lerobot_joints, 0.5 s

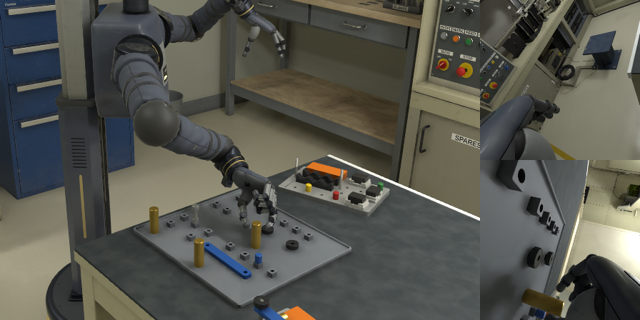R joints 80 78 -123 133 1 -102 57, 373 -479 61, -8 -86 -50, 100 -9 0, 20, tips 15 23 124, 15 72 126, 6 43 74, -10 40 66, -21 39 59. L joints 49 68 -19 135 71 -101 50, 423 293 256, 0 0 -100, -100 0 0, 96, tips 15 12 123, 21 -106 124, 4 -106 125, -12 -107 122, -28 -104 102. Torso joints 561. Base. Camera 275 -1794 802, 4 91 -41, 100 -3 3
{"right_j1.pos": 80.3, "right_j2.pos": 77.9, "right_j3.pos": -122.8, "right_j4.pos": 133.2, "right_j5.pos": 1.5, "right_j6.pos": -101.7, "right_j7.pos": 56.5, "right_grip.pos": 20, "right_thumb_x.pos": 15.3, "right_thumb_y.pos": 22.8, "right_thumb_z.pos": 124.2, "right_index_x.pos": 15.5, "right_index_y.pos": 71.7, "right_index_z.pos": 125.7, "right_middle_x.pos": 5.8, "right_middle_y.pos": 42.9, "right_middle_z.pos": 74.0, "right_ring_x.pos": -10.1, "right_ring_y.pos": 40.4, "right_ring_z.pos": 66.0, "right_little_x.pos": -21.3, "right_little_y.pos": 38.8, "right_little_z.pos": 59.2, "left_j1.pos": 49.1, "left_j2.pos": 68.0, "left_j3.pos": -19.0, "left_j4.pos": 135.5, "left_j5.pos": 70.6, "left_j6.pos": -101.1, "left_j7.pos": 49.6, "left_grip.pos": 100, "left_thumb_x.pos": 15.1, "left_thumb_y.pos": 12.0, "left_thumb_z.pos": 123.1, "left_index_x.pos": 21.1, "left_index_y.pos": -105.7, "left_index_z.pos": 124.2, "left_middle_x.pos": 4.0, "left_middle_y.pos": -106.2, "left_middle_z.pos": 125.3, "left_ring_x.pos": -12.5, "left_ring_y.pos": -106.9, "left_ring_z.pos": 121.5, "left_little_x.pos": -28.1, "left_little_y.pos": -104.4, "left_little_z.pos": 102.2, "t1.pos": 560.7, "forward.pos": 0.0, "left.pos": 0.0, "turn_left.pos": 0.0}

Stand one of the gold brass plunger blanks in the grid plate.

{"right_j1.pos": 77.7, "right_j2.pos": 79.0, "right_j3.pos": -123.1, "right_j4.pos": 130.3, "right_j5.pos": -0.9, "right_j6.pos": -98.2, "right_j7.pos": 58.0, "right_grip.pos": 20, "right_thumb_x.pos": 15.1, "right_thumb_y.pos": 22.8, "right_thumb_z.pos": 124.2, "right_index_x.pos": 15.0, "right_index_y.pos": 70.7, "right_index_z.pos": 125.5, "right_middle_x.pos": 5.7, "right_middle_y.pos": 43.1, "right_middle_z.pos": 74.3, "right_ring_x.pos": -10.2, "right_ring_y.pos": 40.2, "right_ring_z.pos": 65.3, "right_little_x.pos": -20.6, "right_little_y.pos": 38.9, "right_little_z.pos": 58.8, "left_j1.pos": 49.4, "left_j2.pos": 67.9, "left_j3.pos": -19.1, "left_j4.pos": 135.4, "left_j5.pos": 70.7, "left_j6.pos": -101.3, "left_j7.pos": 49.6, "left_grip.pos": 100, "left_thumb_x.pos": 15.1, "left_thumb_y.pos": 12.0, "left_thumb_z.pos": 123.1, "left_index_x.pos": 21.1, "left_index_y.pos": -105.7, "left_index_z.pos": 124.2, "left_middle_x.pos": 4.0, "left_middle_y.pos": -106.2, "left_middle_z.pos": 125.3, "left_ring_x.pos": -12.5, "left_ring_y.pos": -106.9, "left_ring_z.pos": 121.5, "left_little_x.pos": -28.1, "left_little_y.pos": -104.4, "left_little_z.pos": 102.2, "t1.pos": 560.0, "forward.pos": 0.1, "left.pos": -0.1, "turn_left.pos": 0.0}
